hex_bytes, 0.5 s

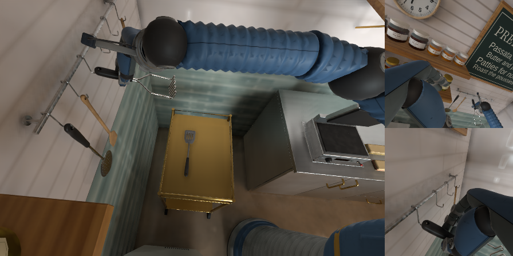R -190 429 437, -44 90 4, -8 -8 99, 17, tips 26 52 198, 41 95 199, 11 95 199, -19 69 90. L 178 -36 -232, -4 53 85, 100 -5 8, 154, tips 26 17 196, 37 -167 199, 7 -168 200, -22 -169 194. Camera 1974, 7 86 50, 100 -8 0

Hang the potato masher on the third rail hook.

7EB79B8667CC93293DFBE800800800800800800800800800800800800803800805800800800000800800800800800800800800800800800800
